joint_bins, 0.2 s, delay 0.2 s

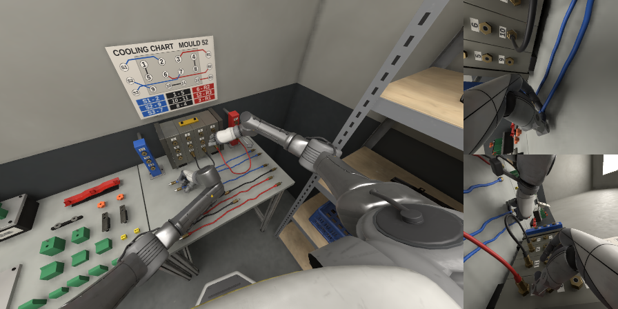R joints 47 39 -42 70 116 -48 -111, 766 -136 124, 56 40 -72, -28 91 30, 12, tips 16 31 122, 18 71 124, 6 46 80, -11 44 71. L joints 33 -2 -52 63 -26 -99 52, 618 78 7, -10 63 -77, -98 -19 -2, 0, tips 18 -40 122, 19 -62 124, 7 -47 74, -11 -43 66. Torso joints 873. Base. Camera 133 -28 712, 65 -22 -73, -32 -95 0

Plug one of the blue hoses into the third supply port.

128 128 128 128 128 128 128 28 128 128 128 128 128 128 128 128 128 128 128 128 126 133 130 140 127 123 120 0 128 128 128 128 128 128 128 128 127 128 127 127 128 128 128 128
